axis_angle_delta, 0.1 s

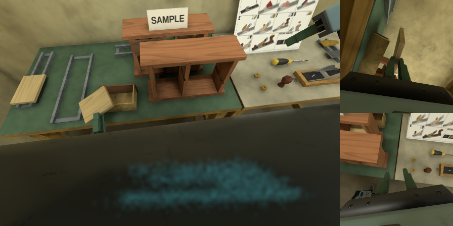R 426 -402 304, 48 7 -87, 31 -94 10, 36. L 373 224 88, 99 12 12, -14 25 96, 11. Base. Head -8 63. Camera 126 -8 529, 46 -6 -89, -13 -99 0

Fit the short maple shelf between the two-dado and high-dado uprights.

right position: 0.0 0.0 0.0
left position: -1.6 -5.3 0.7; rotation: 0.46 -0.56 -0.69 8.6; gripper: 0.0
head: 0.1 0.0
